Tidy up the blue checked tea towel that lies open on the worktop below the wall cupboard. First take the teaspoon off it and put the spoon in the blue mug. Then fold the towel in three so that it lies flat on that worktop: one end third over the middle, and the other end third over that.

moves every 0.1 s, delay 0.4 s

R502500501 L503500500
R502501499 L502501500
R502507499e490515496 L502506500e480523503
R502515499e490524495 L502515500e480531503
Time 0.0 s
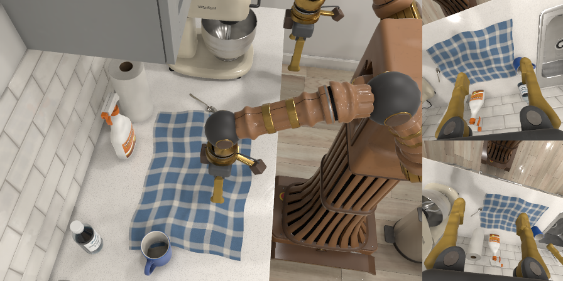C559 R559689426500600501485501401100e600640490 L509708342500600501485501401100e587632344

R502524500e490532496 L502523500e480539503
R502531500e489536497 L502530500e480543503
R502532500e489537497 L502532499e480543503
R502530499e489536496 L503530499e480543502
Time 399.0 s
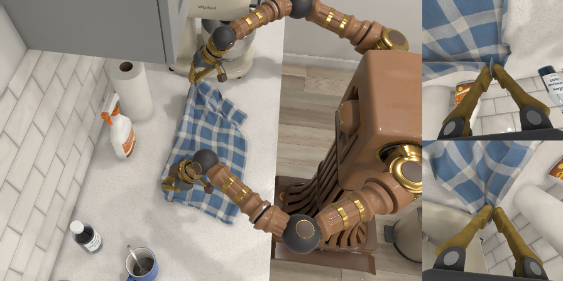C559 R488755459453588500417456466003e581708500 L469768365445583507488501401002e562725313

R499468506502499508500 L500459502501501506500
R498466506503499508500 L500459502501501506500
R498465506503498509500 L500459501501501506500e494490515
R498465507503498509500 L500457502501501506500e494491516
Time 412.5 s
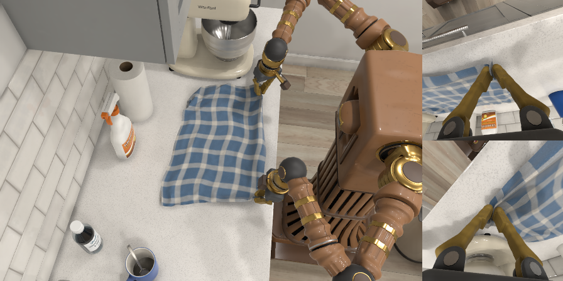C559 R549774459490599502410491456003e596706521 L541774355472596505485500401002e587724283

L504502499500500499500
hold
hold
hold
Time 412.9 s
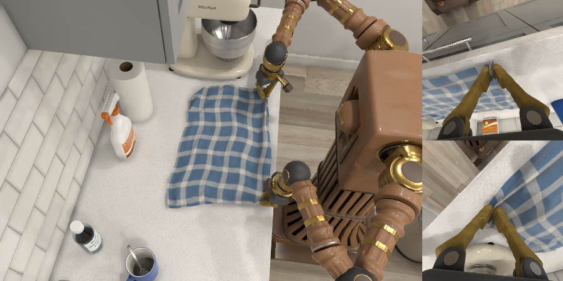C559 R553778458495600501411496455003e596708522 L545778355475597504485500401002e589725282

hold
hold
hold
hold
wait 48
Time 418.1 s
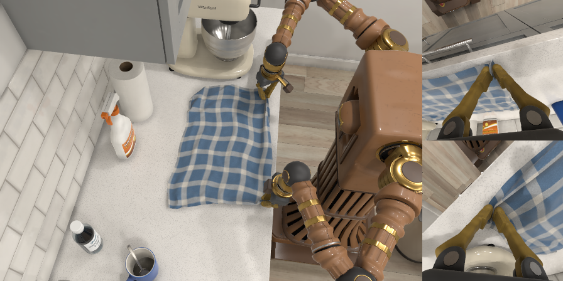C559 R554778458496600500411497455003e596709522 L546778355475597504485500401002e589725282

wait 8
R501501500 L502501501
R501504501 L502503503
R501506501 L503504505
R502507501 L503505506
R502506500 L503505506
R503506500500500500506 L503505505500500500514
R504504500 L502504501500500500507
R505502501500500500510 L501503496500500500512
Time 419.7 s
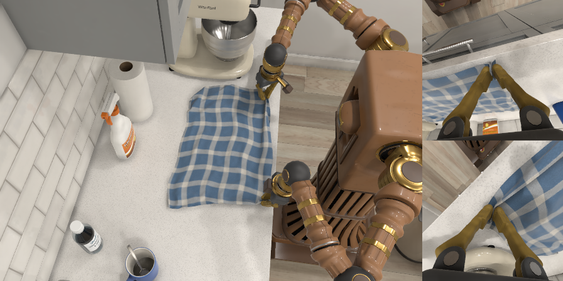C559 R553780458496600500411497455003e596709522 L546779356475597504485500401002e588726282

R506502502 L500503493
R507503502501500499508 L500503491500500499515
R506503502 L500504491
R507504502500500499507 L500504491500500500509
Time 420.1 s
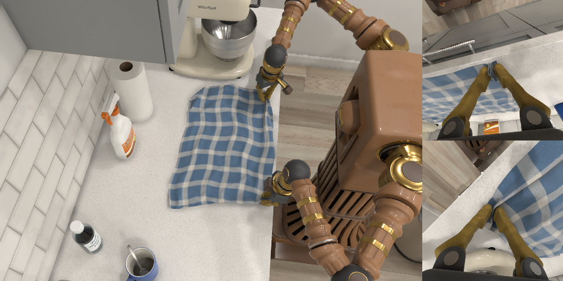C559 R554781459496600500411496455009e596710522 L546780357475597504485500401008e587726283

R507504502500500500500 L500504490
R507505502500500500508 L500505491500500500509
R507504502 L500505490
R507505503500500500507e497510500 L500505490500500499509
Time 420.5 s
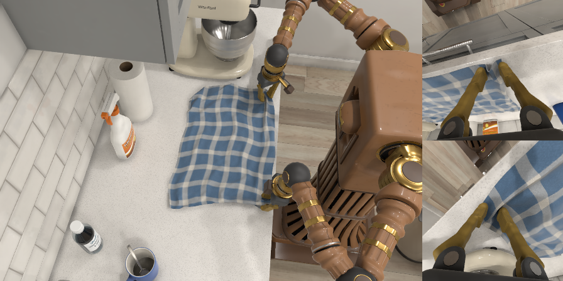C559 R555780459496600501411497455024e596710522 L546780355475597504485501401028e589726282

R507505503e498510501 L500506490e498506501
R507505503e498510500 L500506490
R506505502 L500505492
R504504501 L500504493
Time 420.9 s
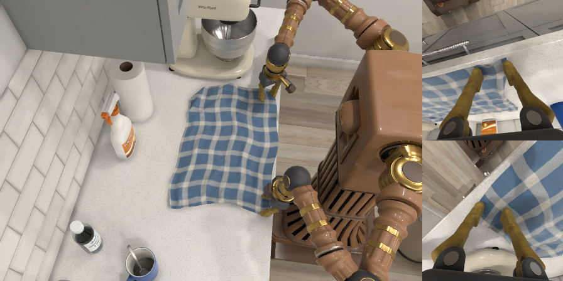C559 R557780460496600501411497455038e597710523 L545780352475597504485501401044e592726280

R503501501 L500501495
R502497501 L500497496
R502491501 L501490497
R502483500 L501482498
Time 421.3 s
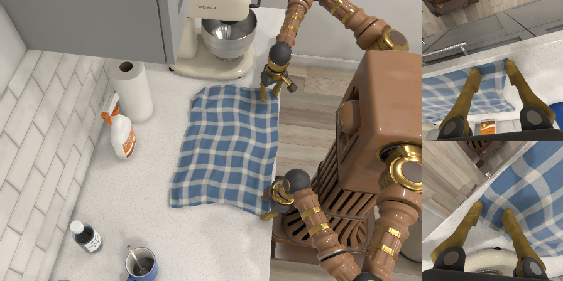C559 R558780460496600500410497456041e598710524 L545780350475597505485501401050e594727279

R502475499 L501474500
R502472498 L501472500
R502478498 L501479500
L501488500
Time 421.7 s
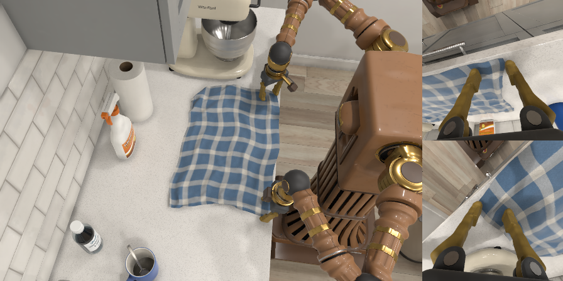C559 R558779461496600501410497456042e599710525 L545778349476597504485501401050e594727278

hold
hold
hold
R502499500500499500500 L500498504500501501500
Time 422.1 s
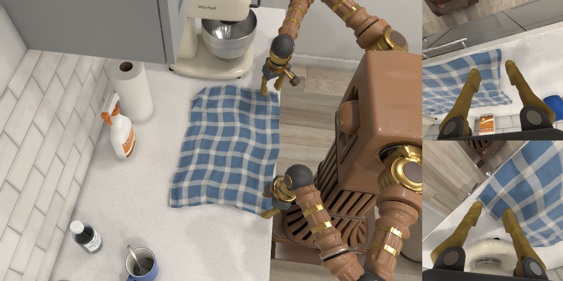C559 R558771460496600501411497455042e600706525 L545771349476597504485501401050e594724279

R502498500500498500500 L498496508500502501500
R502498501501497500500 L495494513500503502500
R502498501501496500500 L492493516500503502500
R503498501501495500500 L490491521501504503500
R504497501501493501500 L488489524501504503503
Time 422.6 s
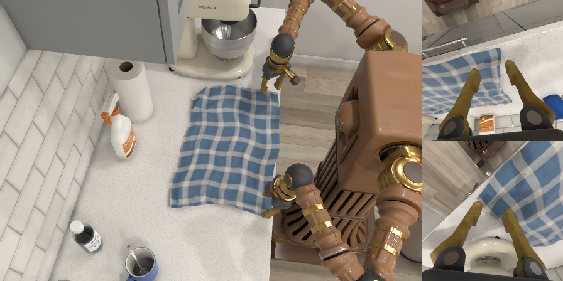C559 R558771460496600501411497455042e600706525 L545770349476597504485501401050e594724279

R504497501501492501500 L485487529501505504503
R504497501502491501500 L483486534501506505503
R504496501502490501500 L480485539502507505495e464498532
R504496501502490501500 L478485541502508506494
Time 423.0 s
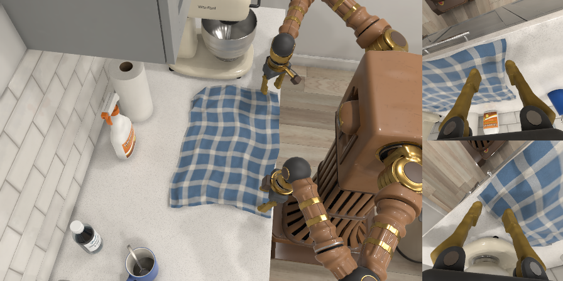C559 R559770461496600501413497451042e600705525 L542768354474596505482500402050e589722282

R504495501502489501500 L478486542502508506500
R504496501502489500500 L479486543502508506500
R504496501502489500500 L481487544502508506500
R504497500501490500500 L482488545502508506500e471499539
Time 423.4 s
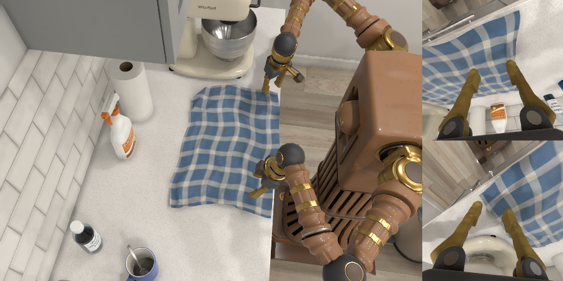C559 R559769461495600503418497443042e601705525 L536764365470595508475500403052e580720289

R504497500501490501500e494505498 L483489545502508505500e473501540
R504497500501489501500e494506498 L485490545502507504503e475502541
R504498500502489501500 L485492546502506504503e477501542
R504498501502489501500 L486493546502506504495e479501543
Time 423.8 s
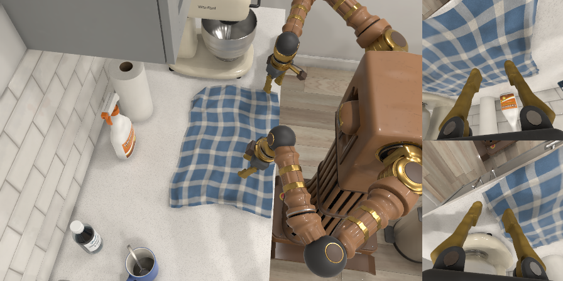C559 R560768462494600504426498433042e601704525 L528760379465593513467500406047e571717299

R503497501502489501500 L487494547502506504500e481502543
R502497500502489501500 L488496547502506504496e482504544
R502498500502489501500 L489498548502506503500e484505544
R503499499501490502500 L489500548502507503500e486506545
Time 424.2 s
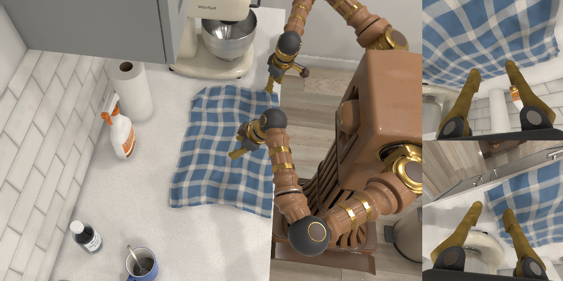C559 R561768462492600505434499425042e602704526 L523757394462591517459500409050e564716311

R503500499501490503500 L489502548503506503500e488507545
R503499499501490503500 L489504548502506504500e490509545
R502499499501489503500 L489506547502506504500e492510545
R502499499501489503500 L489509546502506504503e493512546
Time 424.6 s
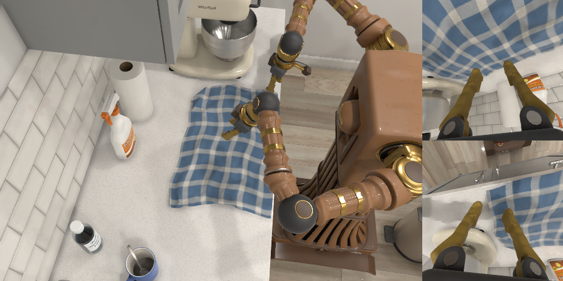C559 R561767463491599506444500417042e602704526 L518755409460589521453500412044e558715324

R501500499501489503500 L490512546502506503503e495515545
R501500499502490503500 L491515547503507503495
R501501498502490503500 L491518547502506503500
R502501498501490503500 L492521547502506503497
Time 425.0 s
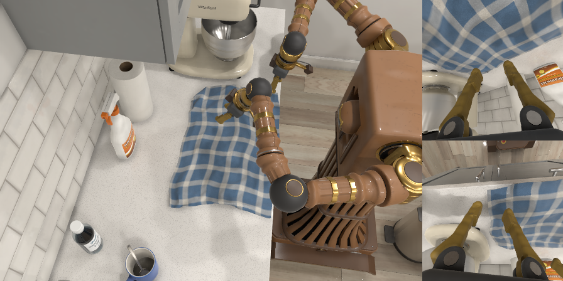C559 R561767463487599506455500411042e603705526 L513757425459587526447500415044e555716338

R502500498501490503500 L493523544502506503500e503521546
R501500498501490503503 L495525540502505502500e505524543
R501500498501491503503 L497527530502504502500e504525536
R501501499501492503503 L498528521501503502500e505524528
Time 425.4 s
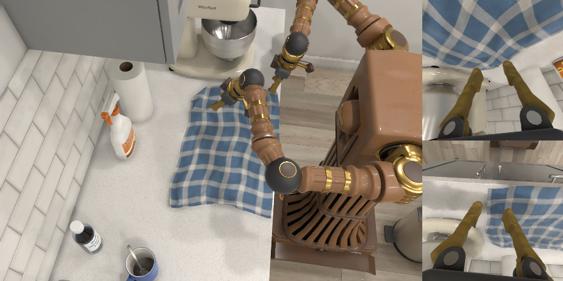C559 R561767462483598506466500406042e603705527 L509761441458586531441500419042e554719351

R502500499501494503496 L500527511
R502500499500495502500 L500524505
R501499498500496501500 L501519501
R501500498500496501500 L501516499500500500495
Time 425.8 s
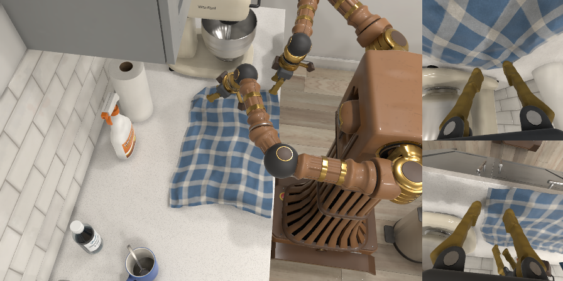C559 R561768462479598505477500403045e604705528 L507769455459584535436500423040e555724363

L502509498
L503505498500500500490
L503505497
L502504497500500499497
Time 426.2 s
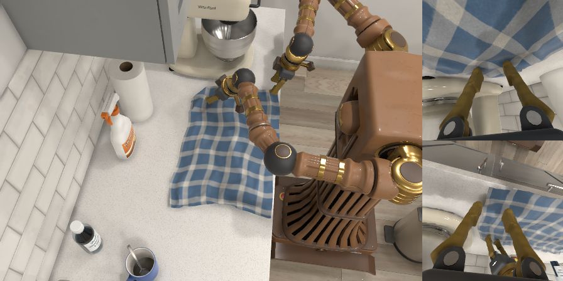C559 R561768462476597504483500401041e605706528 L506778458458584535435500424040e556728366

hold
L503504497499500499495
hold
L504504497499500500496
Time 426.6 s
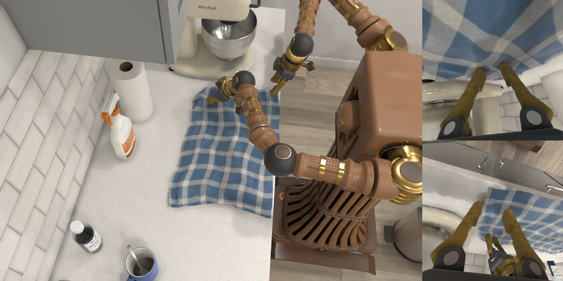C559 R561768462475597504485500401041e605706528 L506779458458583536435500424029e556729366

hold
L504503497500500500495
hold
L504503497499500499497
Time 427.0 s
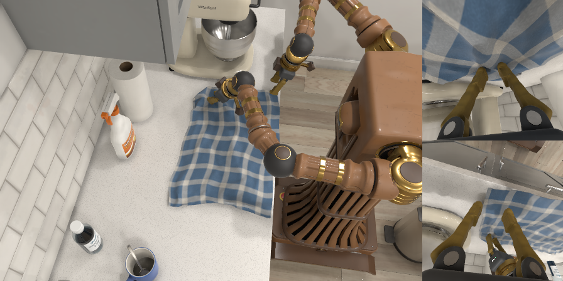C559 R561768462475597504485500401041e605706528 L506779457458583536435500424021e556729366

hold
L504503497499500499497
hold
L503501498500500500495
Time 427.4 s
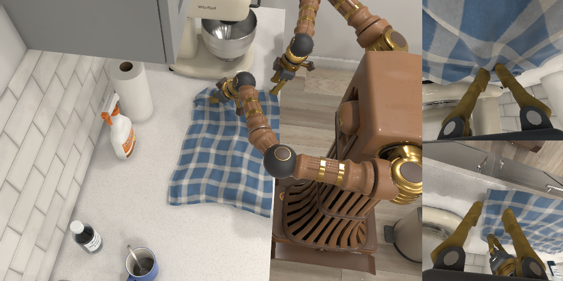C559 R561768462475597504485500401041e605706528 L507779457458583537435500424012e555729365

L503501498
L503501498
hold
L503501498
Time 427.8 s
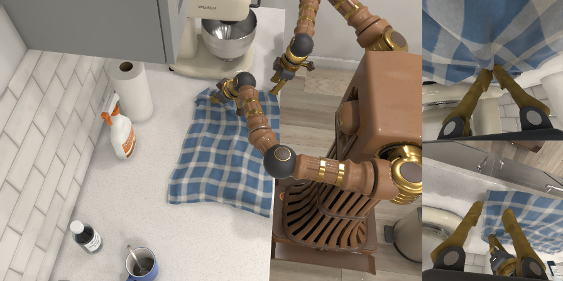C559 R561768462475597504485500401041e605706528 L507780457459584536435500424002e555729365

hold
L503500498
L503496498
L503491498
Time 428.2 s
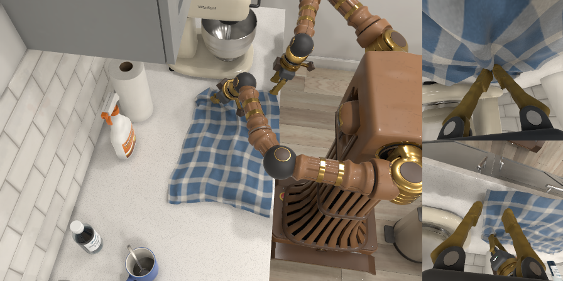C559 R561768462475597504485500401041e605706528 L507780457458583536435500424001e555729364

L502482499501500501500e501500506
L501474500502500503500e501498503
L500468500504500505500e500496501
L500464501505499506500e500493500
L500464502506500507500e500493498
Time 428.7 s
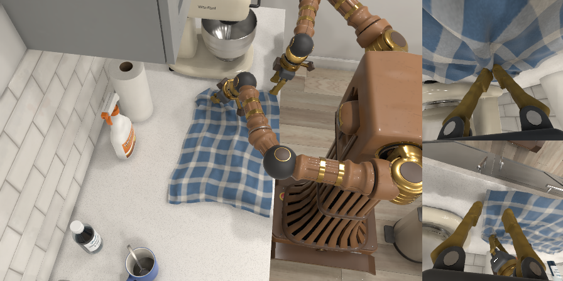C559 R561768462475597504485500401041e605706528 L507778456458583536435500424001e555728364

L499465502506500507500e500493500
L498472502505500506500e501496500
L499478501504500505500e500499503
L500486501503500504500
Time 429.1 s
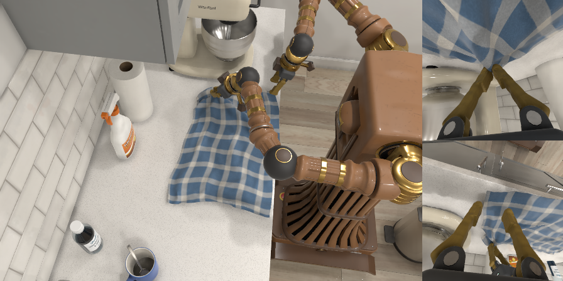C559 R561768462475597504485500401041e604706528 L507768457454580540435500424001e555725362

hold
hold
hold
hold
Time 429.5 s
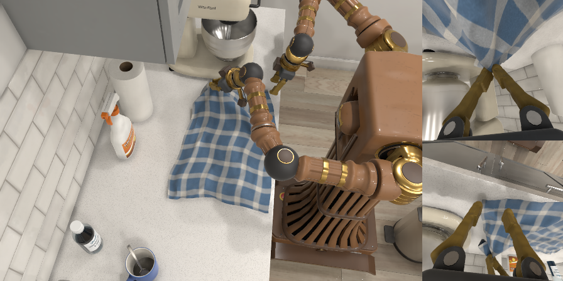C559 R561768462475597504485500401041e605706528 L506759457449574544435500424001e555722360

hold
hold
hold
hold
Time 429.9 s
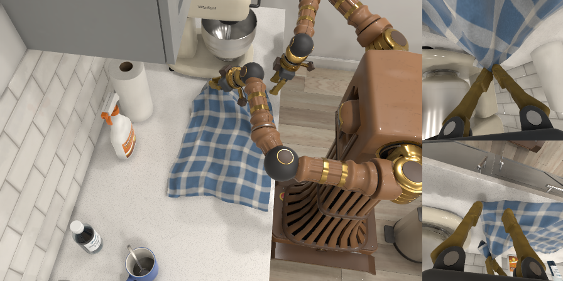C559 R561768462475597504485500401041e604705528 L505758457448573545435500424001e555721359

hold
hold
hold
hold
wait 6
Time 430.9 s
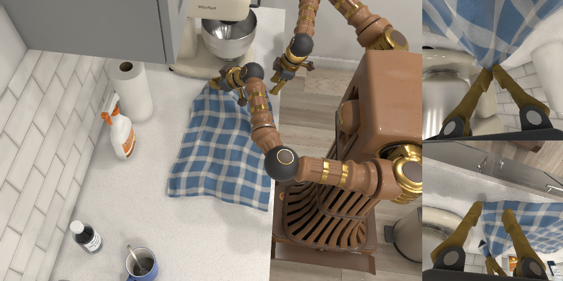C559 R561768462475597504485500401041e604705528 L505758457448573545435500424001e555721359

hold
hold
hold
hold
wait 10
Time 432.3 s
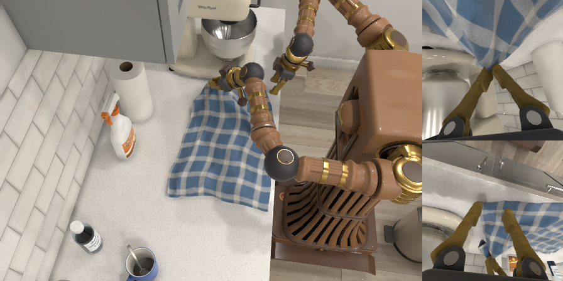C559 R561768462475597504485500401041e604705528 L505758457448573545435500424001e555721359

hold
hold
hold
hold
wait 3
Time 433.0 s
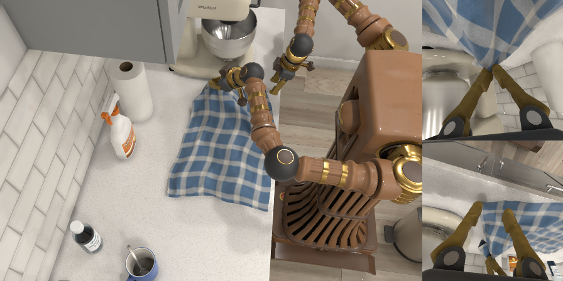C559 R561768462475597504485500401041e604705528 L505758457448573545435500424001e555721359

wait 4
L501502501500500499500
L500506503499500499500
L500511504499500498500
L500514504498500498500
L501516503498500497500
L502517501497500497500
L504517498497500497500
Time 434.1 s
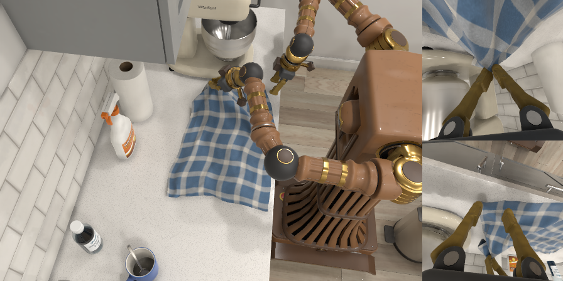C559 R561768462475597504485500401041e604705528 L505760458448573544435500424001e555722360

L507517495497500497500
L510516490497500497500e499515502
L513516486497500496500
L515515483497500496500
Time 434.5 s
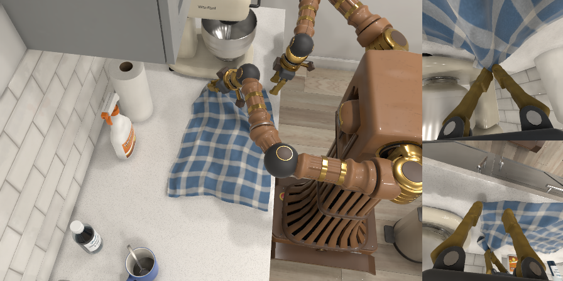C559 R561768462475597504485500401041e604705528 L504765459451576542435500424001e555723363

L515514482497500496500
L515514482496500496500
L514514483496500496500
L514513484496500496500
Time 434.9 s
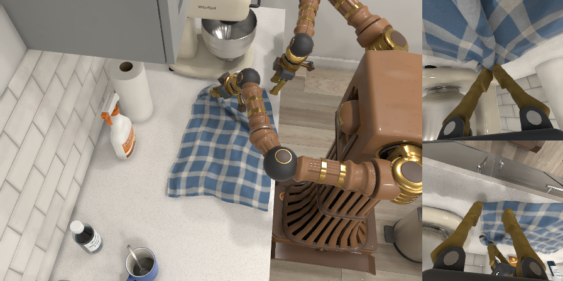C559 R561768462475597504485500401041e604706528 L507771456454579540435500424001e555726361

L514511485497500496500
L512508487497500497500
L510506491498500497500
L508505494498500498500
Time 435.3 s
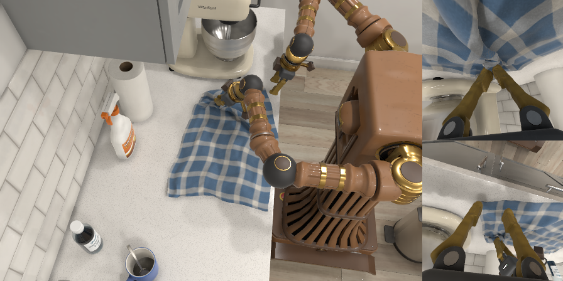C559 R561768462475597504485500401041e604706528 L511776450457582537435500424001e554727357

L506505496
L504506497
L503506498500500500514e501512504
Re494503496 L502506499500500500509e501512506
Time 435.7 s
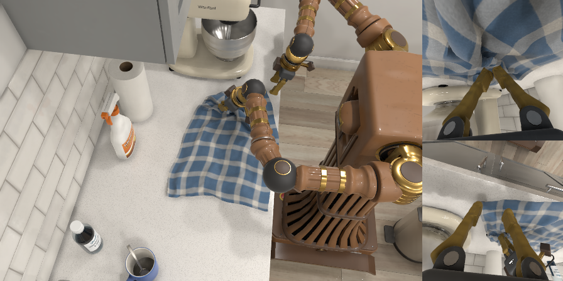C559 R561768462475597504485500401041e604706528 L514778447460585535435500424001e554727354

L501504500500500500516e501510506
R502500499 L501504501e501509507
L501504501499500499519
L501505502
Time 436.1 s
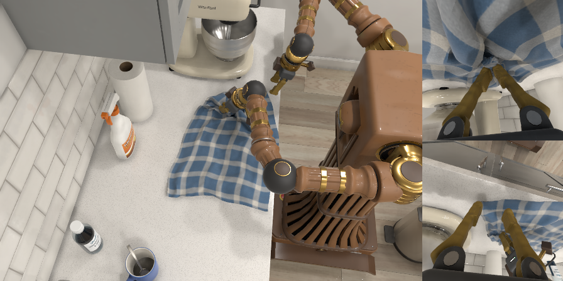C559 R561768462475597504485500401041e604706528 L515779446460585534435500424009e554728353

L502505502499500500511
L502505503
L501505502
L501503502
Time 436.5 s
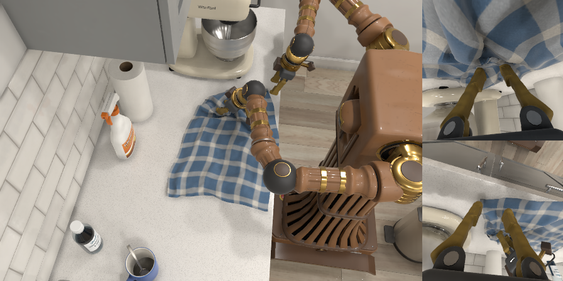C559 R561768461475597504485500401041e604705528 L515779446460585534435500424030e554728353

L500500501
L499493502
L498484504
L496472507501499502500
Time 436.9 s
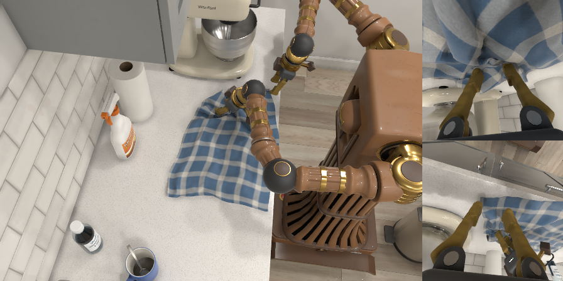C559 R561768461475597504485500401041e604705528 L515779447460585534435500424039e554728354

L494465509503498503500e501492515
L492466511503497503500
L491472511502497503500
R501499499 L494481508
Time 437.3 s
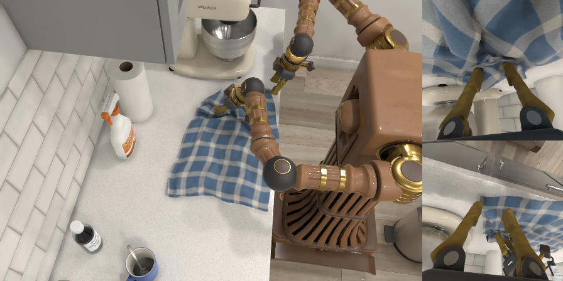C559 R561768462475597504485500401041e604705528 L514777447460585534435500424040e554727354

hold
hold
L501499500
hold
